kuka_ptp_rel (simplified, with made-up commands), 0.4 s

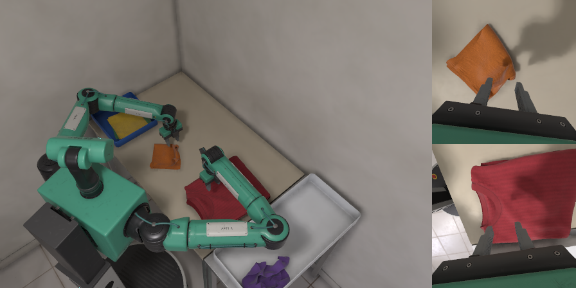R joints 92 61 -87 130 -87 92 -2, 435 -251 201, 0 1 -100, 95 -31 0, 43. L joints 86 29 -98 94 -94 80 -44, 603 105 88, -1 -1 -100, 94 -33 0, 45. Torso joints 646. Base. Camera -252 -698 1543, 52 33 -79, 53 -85 0

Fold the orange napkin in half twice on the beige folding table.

R: PTP_REL {A1 1.05, A2 -0.08, A3 0.73, A4 -0.19, A5 1.46, A6 0.94, A7 -0.02}
L: PTP_REL {A1 2.19, A2 2.83, A3 -1.78, A4 1.74, A5 1.63, A6 -0.93, A7 13.44}
SET_torso({t1 -10.8})
